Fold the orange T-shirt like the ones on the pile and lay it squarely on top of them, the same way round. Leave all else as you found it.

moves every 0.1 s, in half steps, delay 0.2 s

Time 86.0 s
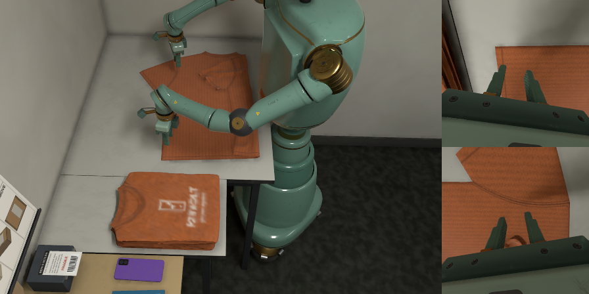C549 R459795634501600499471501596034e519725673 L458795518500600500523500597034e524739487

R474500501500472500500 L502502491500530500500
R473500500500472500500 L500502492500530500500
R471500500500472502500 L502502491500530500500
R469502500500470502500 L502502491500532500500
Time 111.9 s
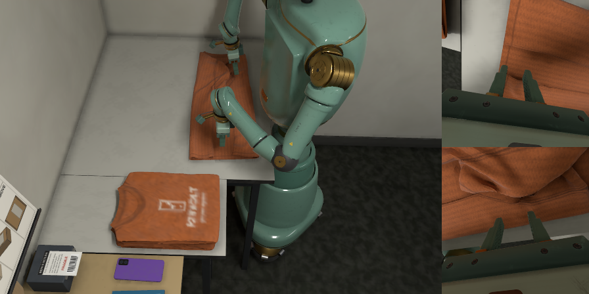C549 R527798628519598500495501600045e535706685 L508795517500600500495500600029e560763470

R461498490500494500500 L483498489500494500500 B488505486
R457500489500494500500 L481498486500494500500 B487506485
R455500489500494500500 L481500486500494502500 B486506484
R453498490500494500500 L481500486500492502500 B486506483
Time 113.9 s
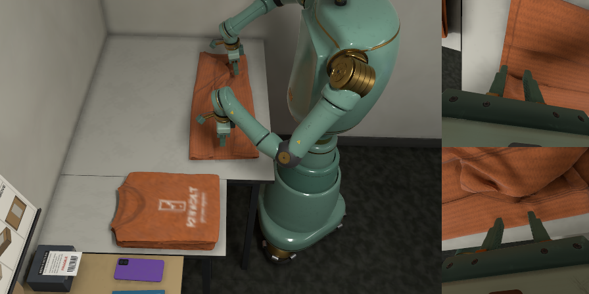C549 R527798627518598500495501600045e571732673 L509795517500600500495500600029e562759470

hold
hold
hold
R483494514500500502495
R463490528499502504500
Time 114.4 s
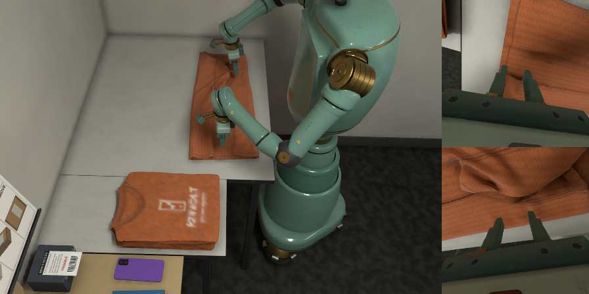C549 R527798627518598500495501600045e571732673 L509795517500600500495500600029e562759471

R453490539499502506500
R452494543500500508505
R450496545500500508500
R449498548502500508500
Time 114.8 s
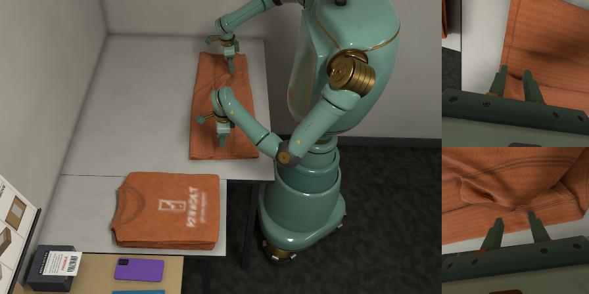C549 R521797631516599500496501600045e570731674 L509795517500600500495500600029e563759471

R449500548502500510500
R451504547500500510500
R453510549500500510500
R457516546500500510500
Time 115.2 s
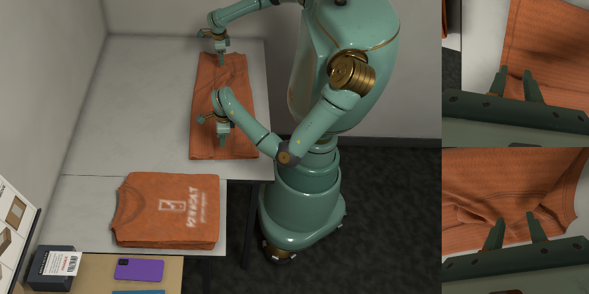C549 R509797642510600500496501600040e568731673 L509795517500600500495500600029e563759471

R462520543500500510500
R469518535502500508500
R482512520
hold
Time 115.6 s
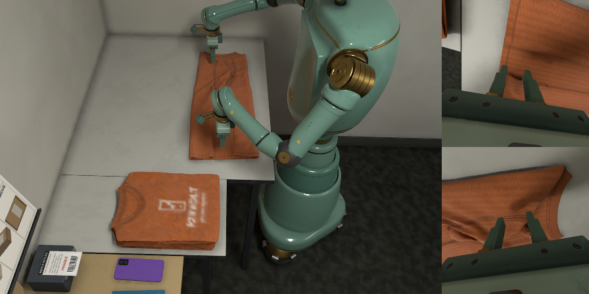C549 R499800652503600499496501600040e566732671 L509795517500600500495500600029e563759471

R500498500500500502500
R500498500
hold
R500502498
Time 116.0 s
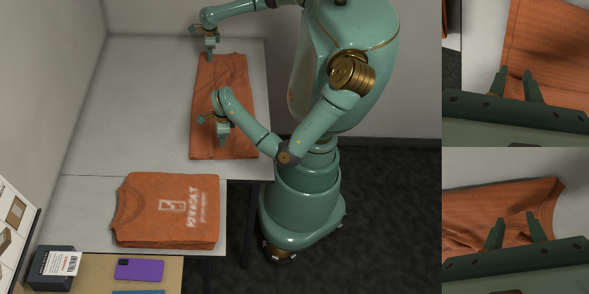C549 R497801655501600499496501600040e565733671 L509795517500600500495500600029e562759471

R496508493
R494516489498500502500
R491524488
R492528490500500500500
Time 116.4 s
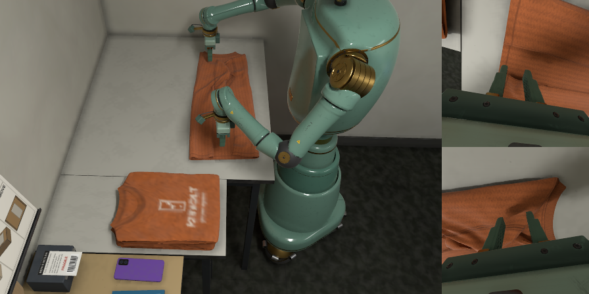C549 R496802655501600500496501600040e565734670 L509795517500600500495500600029e562759471

R494528493
R497526497
R500516498
hold
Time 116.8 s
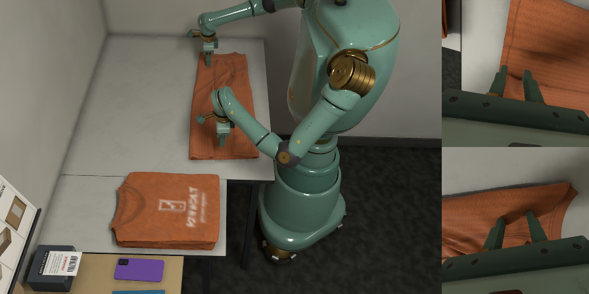C549 R495808652501600499496501600040e563737667 L509795517500600500495500600029e562759471

hold
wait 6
R500502500
hold
hold
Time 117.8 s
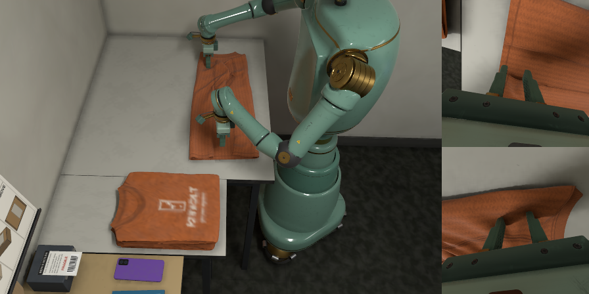C549 R494810652500600499496501600040e563738666 L509795517500600500495500600029e562759471

R502500500
R500500500
R496500501
R494500501
R492500502
R490500502
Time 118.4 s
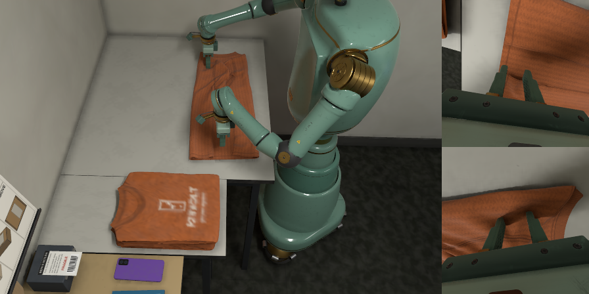C549 R494810652500600499496501600040e563738665 L509795517500600500495500600029e562759471

R490500502
R492500502
R492500502
R490500502
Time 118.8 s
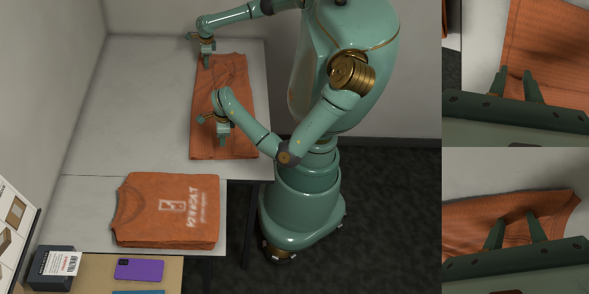C549 R492811653501600499496501600040e561739664 L509795517500600500495500600029e562759471

R490500502
R492502502
R492502502
R490500502
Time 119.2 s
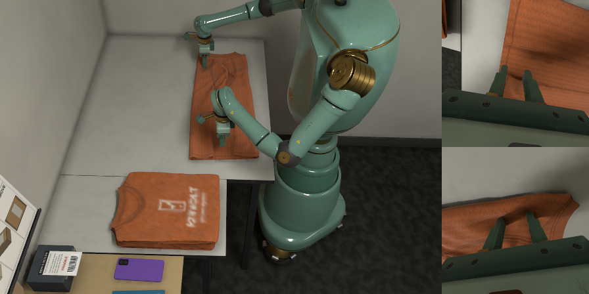C549 R490811653501600499496501600040e559739663 L509795517500600500495500600029e562759471

R490500502
R492500502
R496500501
hold
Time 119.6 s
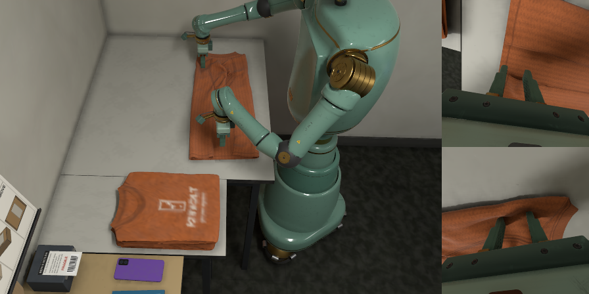C549 R488811654501600499496501600040e558739661 L509795517500600500495500600029e562759471

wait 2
R498500500
R494500501
R490500502
R490500502
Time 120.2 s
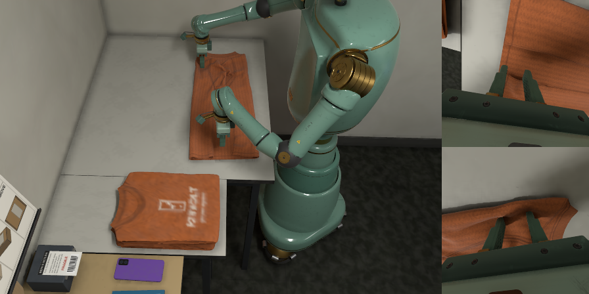C549 R487811654501600499496501600040e557739661 L509795517500600500495500600029e562759471

R490500502
R490500502
R490500500
R490500500
